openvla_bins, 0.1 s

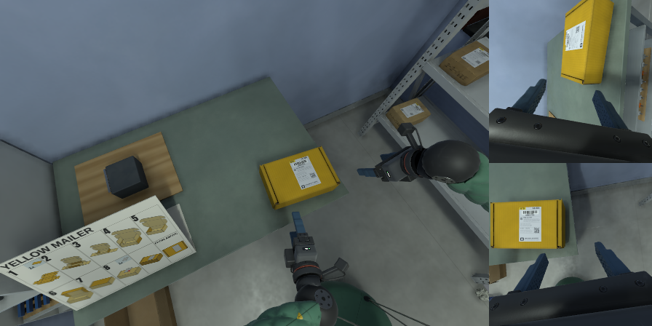R 382 5 663, -18 4 98, 87 -47 17, 80. L 145 182 643, -3 -60 80, 5 80 60, 80. Base. Camera 1655, -3 -39 -92

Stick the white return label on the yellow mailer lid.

done
